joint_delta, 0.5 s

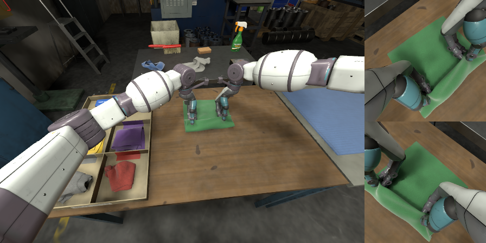R joints 114 49 -111 86 100 -70 27, 683 -284 836, -68 0 -73, 72 17 -67, 0, tips 23 49 152, 28 71 154, 6 67 153. L joints 88 14 -71 78 70 -93 52, 676 -110 836, -68 0 -73, -72 18 67, 0, tips 21 -45 154, 35 -64 155, 5 -66 155. Torso joints 459. Base. Head -6 50. Camera 203 -8 1412, 63 -6 -77, -10 -100 0

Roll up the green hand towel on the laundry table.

R497496501494499502498500t502524490i500481493m500495497 L499500500496498503496500t504469487i494518492m501511495 B500500500
